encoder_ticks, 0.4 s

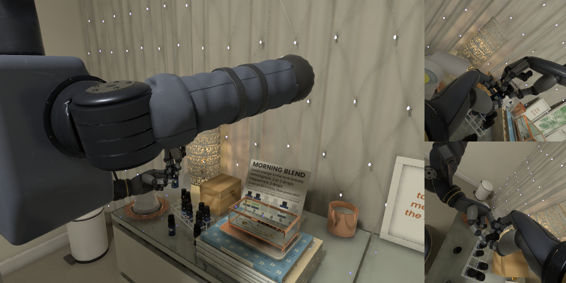R joints 100 25 -114 111 77 -33 23, 445 41 205, 1 0 -100, 32 95 0, 13, tips 14 31 124, 24 59 125, 6 60 125, -10 43 56, -22 42 51. L joints 49 47 -110 118 115 64 26, 441 50 171, 43 -90 -2, -90 -43 -1, 18, tips 16 -30 124, 24 -63 126, 5 -63 126, -10 -43 56, -22 -42 51. Torso joints 751. Base. Camera -145 -527 545, 78 55 -28, 57 -82 -1
3189,2331,754,3313,2925,1669,2305,13,14,31,124,24,59,125,6,60,125,-10,43,56,-22,42,51,2606,2585,793,3390,3352,2776,2348,18,16,-30,124,24,-63,126,5,-63,126,-10,-43,56,-22,-42,51,751,0,0,2048

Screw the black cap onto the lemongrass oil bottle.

3128,2296,823,3394,2609,1373,2898,0,18,50,118,22,47,122,6,52,122,-10,43,55,-21,41,51,2606,2587,793,3391,3351,2777,2349,3,19,-55,115,22,-49,121,6,-52,121,-10,-43,56,-21,-41,52,751,0,0,2048
